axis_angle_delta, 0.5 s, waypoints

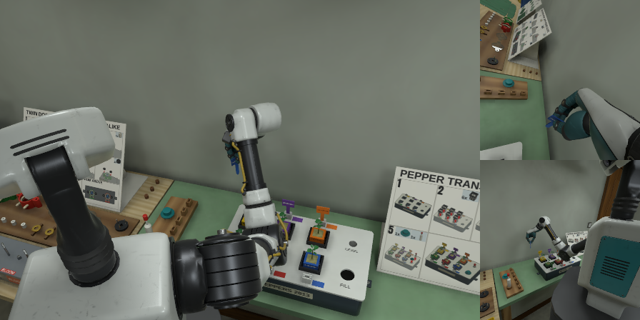R 562 -262 237, 4 4 -100, 88 47 5, 0, tips 15 41 124, 23 53 125, 7 54 125, -10 42 56, -22 42 51. Base. Camera -391 -177 997, 78 -8 -63, -14 -99 -6

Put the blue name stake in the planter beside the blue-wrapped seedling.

position: -5.1 -14.4 1.1; rotation: 0.03 0.01 -1.00 28.6; thumb: 0.2 1.3 -0.5; index: -0.1 -0.7 -0.2; middle: -0.1 -0.5 -0.3; ring: 0.0 0.0 0.0; little: 0.0 0.0 0.0
base: 0.0 0.0 0.0
